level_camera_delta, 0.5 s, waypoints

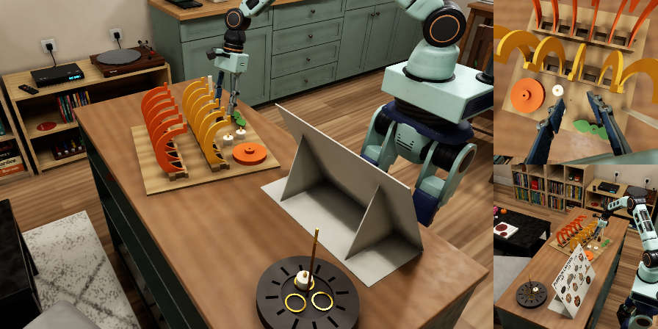R -77 598 1187, -18 96 -22, -76 1 65, 53. Base. Camera 716, 0 58 82, 100 0 0

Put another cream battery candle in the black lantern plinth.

R500499498500500500500 B501552499
